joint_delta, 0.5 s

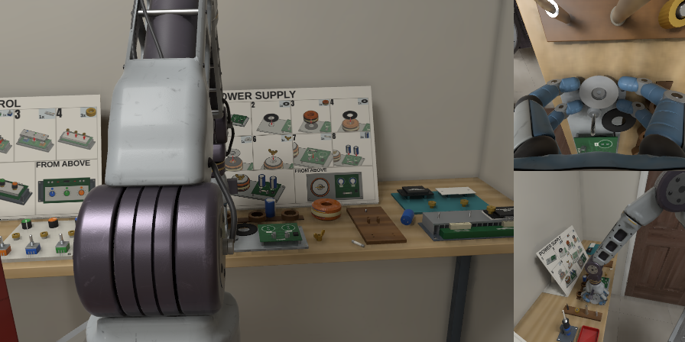R joints -31 40 109 -1 30 -2, 749 273 5, 1 0 -100, 83 56 0, 49, tips 18 -33 132, 18 33 132, -18 33 131, -18 -33 131. Torso joints 380. Base. Camera -15 -300 476, 81 49 -32, 51 -86 -2

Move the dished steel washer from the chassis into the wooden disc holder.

R500501500500498499489t500505498i500495499m500492499r500508499 B500500500
